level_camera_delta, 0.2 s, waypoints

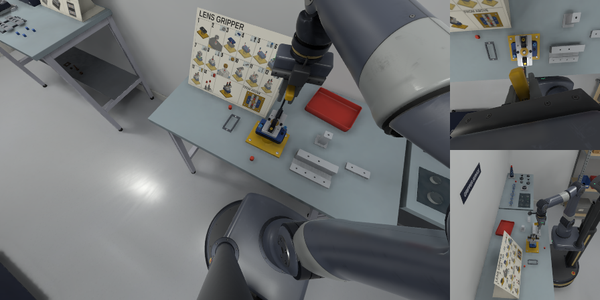R 162 337 319, 0 100 0, 96 0 -29, 17. Base. Head 30 64. Camera 611, 0 90 44, 100 0 0

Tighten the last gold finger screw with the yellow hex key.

R504493507500452500483 B500500500 E499500
